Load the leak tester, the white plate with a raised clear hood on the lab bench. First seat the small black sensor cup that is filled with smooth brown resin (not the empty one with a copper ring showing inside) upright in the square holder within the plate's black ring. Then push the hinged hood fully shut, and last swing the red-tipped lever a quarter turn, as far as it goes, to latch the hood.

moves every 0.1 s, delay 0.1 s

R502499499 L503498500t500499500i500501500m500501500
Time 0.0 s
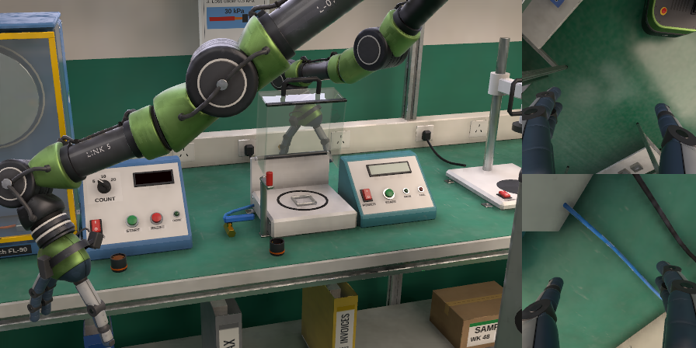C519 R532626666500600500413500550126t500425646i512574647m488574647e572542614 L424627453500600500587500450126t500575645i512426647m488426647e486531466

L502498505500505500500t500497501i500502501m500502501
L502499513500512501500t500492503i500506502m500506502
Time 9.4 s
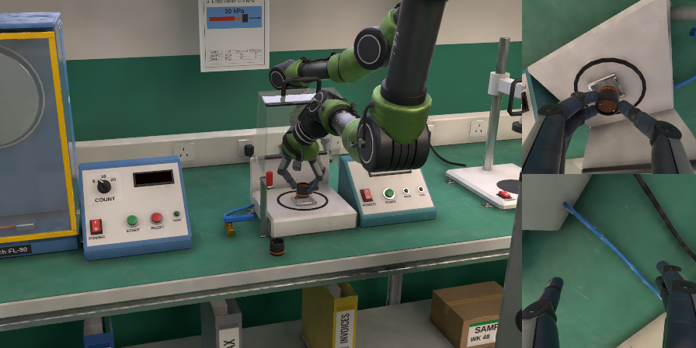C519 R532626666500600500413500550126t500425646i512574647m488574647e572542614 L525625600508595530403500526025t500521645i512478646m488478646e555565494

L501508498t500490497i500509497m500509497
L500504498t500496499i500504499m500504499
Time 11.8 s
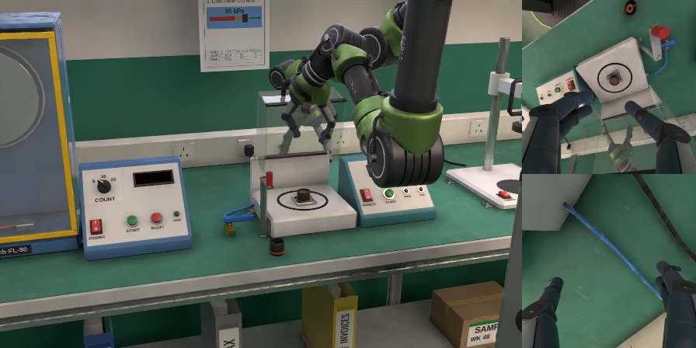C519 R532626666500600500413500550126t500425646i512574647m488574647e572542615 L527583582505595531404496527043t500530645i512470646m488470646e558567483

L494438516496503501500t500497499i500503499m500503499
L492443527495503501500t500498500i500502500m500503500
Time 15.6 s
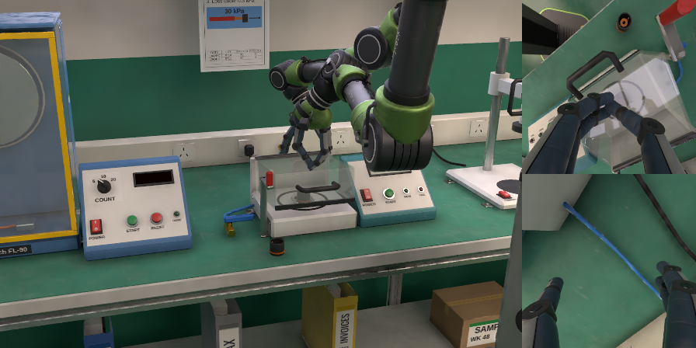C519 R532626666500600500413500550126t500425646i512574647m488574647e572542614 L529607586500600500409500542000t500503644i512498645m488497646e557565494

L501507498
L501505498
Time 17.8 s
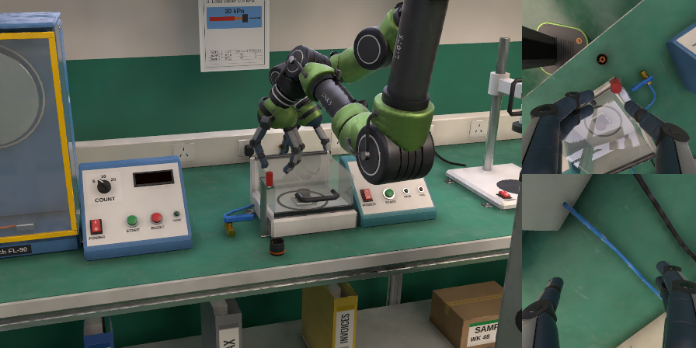C519 R532626666500600500413500550126t500425646i512574647m488574647e572542614 L507601570501600500409501542043t500531645i512471646m488471646e555566485

L491513489
L496509494
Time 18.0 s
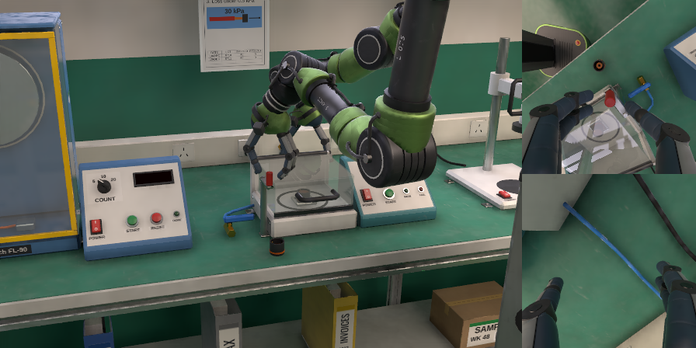C519 R532626666500600500413500550126t500425646i512574647m488574647e572542614 L504604567500600500409500542044t500531645i512470646m488470646e555567483

hold
hold
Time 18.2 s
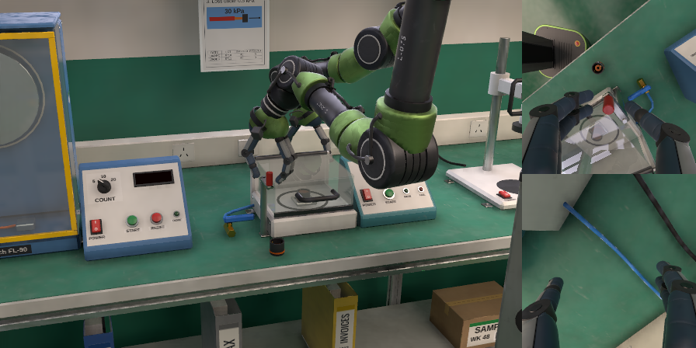C519 R532626666500600500413500550126t500425646i512574647m488574647e572542614 L503605566500600500409500542044t500531645i512470646m488470646e555567482

hold
L501499499501500500500t500496500i500504500m500504500
Lt500488500i500512500m500512500
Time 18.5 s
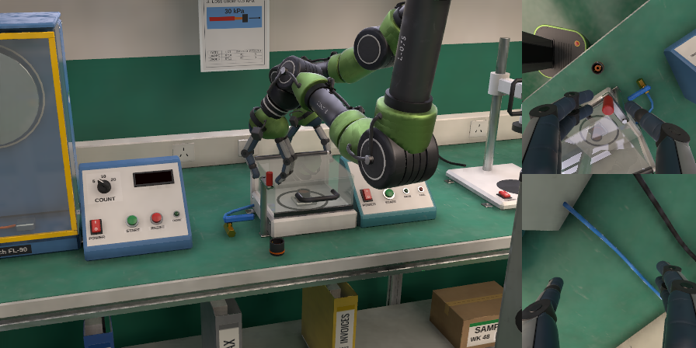C519 R532626666500600500413500550126t500425646i512574647m488574647e572542614 L503605566500600500409500542044t500531645i512470646m488470646e555567482

Lt500488500
Lt500488500i500512500m500512500
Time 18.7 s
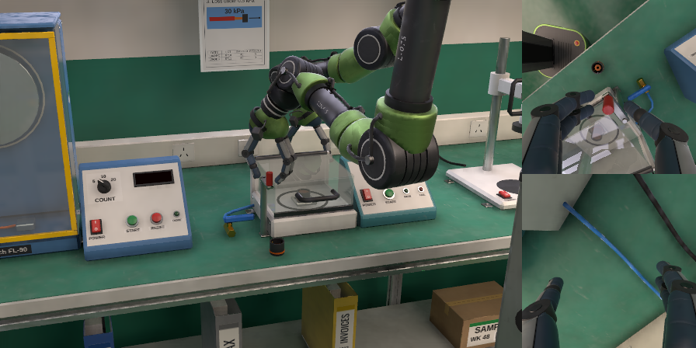C519 R532626666500600500413500550126t500425646i512574647m488574647e572542614 L503605566500600500409500542036t500527646i512474646m488474647e555567482

Lt500497499i500502499m500502499
Lt500491497i500507498m500507498
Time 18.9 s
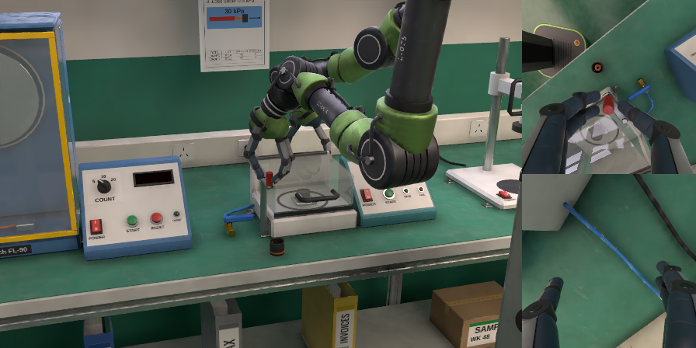C519 R532626666500600500413500550126t500425646i512574647m488574647e572542614 L503605566500600500409500542021t500519646i512481647m488481647e555567482

Lt500499500i500501500m500501500
Lt500491497i500507498m500507498
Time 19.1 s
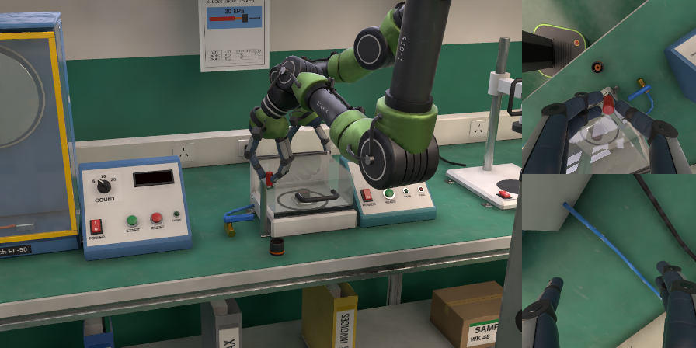C519 R532626666500600500413500550126t500425646i512574647m488574647e572542614 L503605566500600500409500542013t500515644i512485645m488485645e555567482

Lt500486494i500510496m500511496
Lt500482491i500514494m500514494
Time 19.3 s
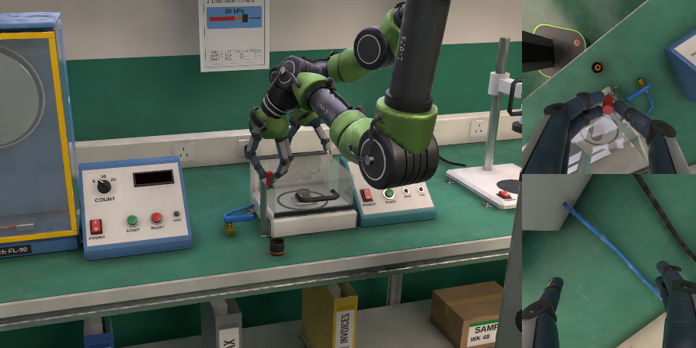C519 R532626666500600500413500550126t500425646i512574647m488574647e572542614 L503605566500600500409500542007t500512643i512489644m488487645e555567482

L501499498500499500500t500488495i500507498m500510497
L503498499500497500500t500489495m500511496
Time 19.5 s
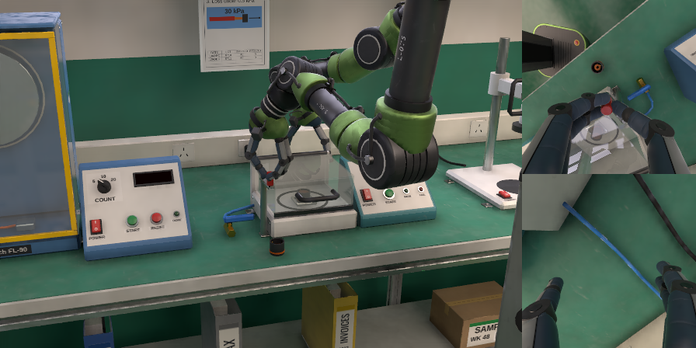C519 R532626666500600500413500550126t500425646i512574647m488574647e572542614 L503606567500600500409500542003t500511643i512494642m488487645e555567482

L506498500500494500500i500499501m500512495
L510498502500490500500t500488495i500500501m500513495
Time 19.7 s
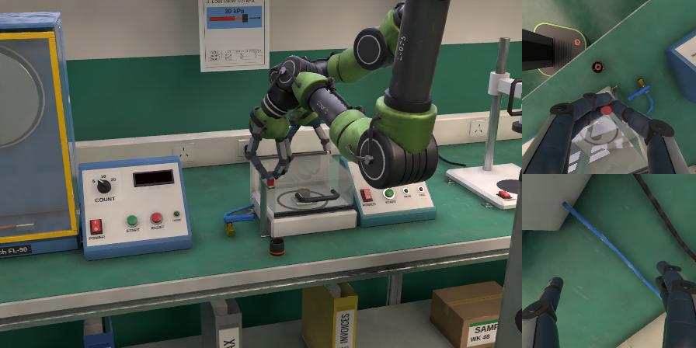C519 R532626666500600500413500550126t500425646i512574647m488574647e572542614 L504605567500600500408500540003t500511643i512495642m488487645e555567482

L513498505500487501500t500490496m500512496
L515498510500484501500i500500501m500511496
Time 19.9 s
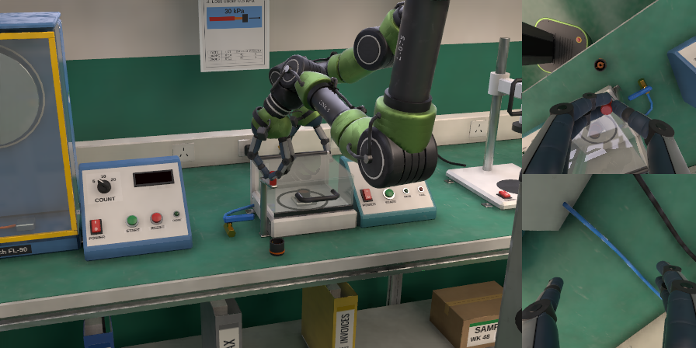C519 R532626666500600500413500550126t500425646i512574647m488574647e572542614 L506605568500600500405500532003t500511643i512494643m488487645e555567483

L517499514500481500500t500492497i500499500m500508497
L515499517500479500500t500493497i500499500m500507497
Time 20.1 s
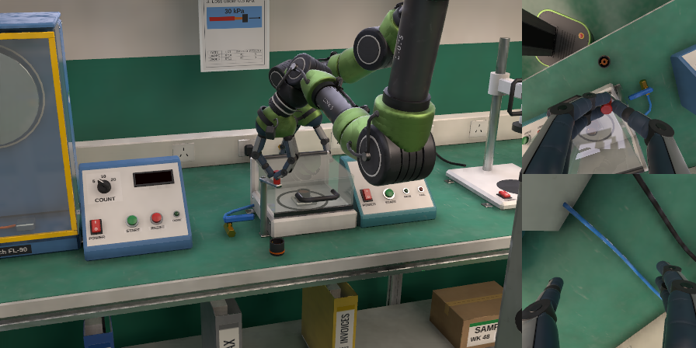C519 R532626666500600500413500550126t500425646i512574647m488574647e572542614 L508605569500600500403500524004t500511643i512493644m488488645e555566485

L512499519500479500500t500495498m500506498
L508500520500479500500t500495499m500505498
